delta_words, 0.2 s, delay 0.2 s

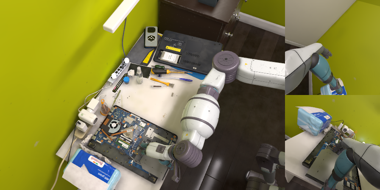R 29 1169 317, -5 100 3, -88 -5 47, 119, tips 23 -27 146, 31 119 155, 5 118 153. L -70 914 31, -72 22 65, 64 -12 76, 119, tips 21 13 152, 30 -130 154, 6 -130 154. Camera 1948, -2 87 49, 100 2 0

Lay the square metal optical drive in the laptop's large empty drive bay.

R down 1 tipaway 0t499495497i500499500m500499500 L right 0
